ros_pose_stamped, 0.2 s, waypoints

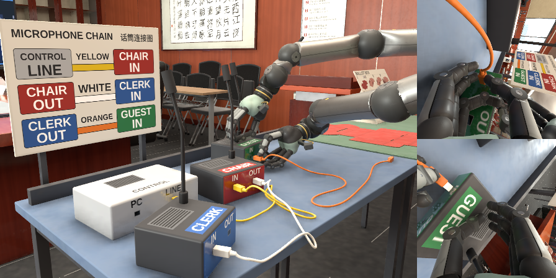R 806 9 875, 47 34 -82, 68 45 58, 3, tips 0 -11 144, 23 10 147, 0 10 147, -23 10 147. L 712 38 830, 65 68 -34, 23 25 94, 7, tips 0 4 141, 23 -23 147, 0 -21 149, -23 19 112. Base. Camera 496 1141 1135, 33 -92 -22, -94 -33 0
right_pose: {position: {x: 0.8056, y: 0.0093, z: 0.8753}, orientation: {x: 0.445, y: 0.842, z: 0.274, w: 0.131}}
right_gripper: {position: 0.0031}
right_thumb: {thumb_x: 0.0000, thumb_y: -0.0106, thumb_z: 0.1437}
right_index: {index_x: 0.0230, index_y: 0.0099, index_z: 0.1468}
right_middle: {middle_x: 0.0000, middle_y: 0.0102, middle_z: 0.1469}
right_ring: {ring_x: -0.0230, ring_y: 0.0099, ring_z: 0.1468}
left_pose: {position: {x: 0.7118, y: 0.0384, z: 0.8304}, orientation: {x: 0.301, y: 0.762, z: 0.533, w: 0.213}}
left_gripper: {position: 0.0071}
left_thumb: {thumb_x: 0.0000, thumb_y: 0.0038, thumb_z: 0.1409}
left_index: {index_x: 0.0230, index_y: -0.0231, index_z: 0.1471}
left_middle: {middle_x: 0.0000, middle_y: -0.0209, middle_z: 0.1486}
left_ring: {ring_x: -0.0230, ring_y: 0.0193, ring_z: 0.1122}
base: {forward: 0.0000, left: 0.0000, turn_left: 0.000}

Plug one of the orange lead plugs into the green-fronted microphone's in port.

right_pose: {position: {x: 0.8044, y: 0.0092, z: 0.8666}, orientation: {x: 0.446, y: 0.843, z: 0.272, w: 0.128}}
right_gripper: {position: 0.0179}
right_thumb: {thumb_x: 0.0000, thumb_y: -0.0254, thumb_z: 0.1482}
right_index: {index_x: 0.0230, index_y: 0.0102, index_z: 0.1469}
right_ring: {ring_x: -0.0230, ring_y: 0.0102, ring_z: 0.1469}
left_pose: {position: {x: 0.7149, y: 0.0371, z: 0.8305}, orientation: {x: 0.301, y: 0.762, z: 0.533, w: 0.213}}
left_gripper: {position: 0.0000}
left_thumb: {thumb_x: 0.0000, thumb_y: -0.0018, thumb_z: 0.1379}
left_index: {index_x: 0.0230, index_y: -0.0229, index_z: 0.1470}
left_middle: {middle_x: 0.0000, middle_y: -0.0098, middle_z: 0.1453}
left_ring: {ring_x: -0.0230, ring_y: 0.0190, ring_z: 0.1119}
base: {forward: 0.0001, left: 0.0001, turn_left: 0.000}
